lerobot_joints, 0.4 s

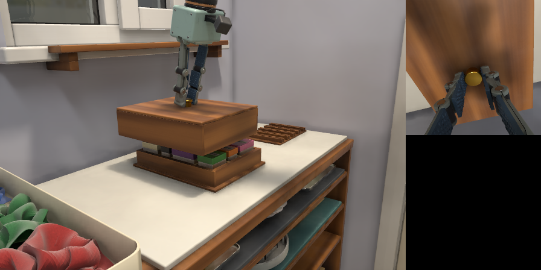R joints -5 29 13 91 -14 48 24, 608 131 966, 25 0 -97, 0 100 0, 27. Torso joints 304. Camera 112 670 1080, 62 -74 -27, -77 -64 -3
{"j1.pos": -4.7, "j2.pos": 29.3, "j3.pos": 13.3, "j4.pos": 90.5, "j5.pos": -13.8, "j6.pos": 47.7, "j7.pos": 23.7, "grip.pos": 19, "t1.pos": 304.4}

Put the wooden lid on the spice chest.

{"j1.pos": -2.0, "j2.pos": 27.9, "j3.pos": 13.0, "j4.pos": 94.0, "j5.pos": -13.2, "j6.pos": 45.6, "j7.pos": 21.1, "grip.pos": 12, "t1.pos": 304.6}
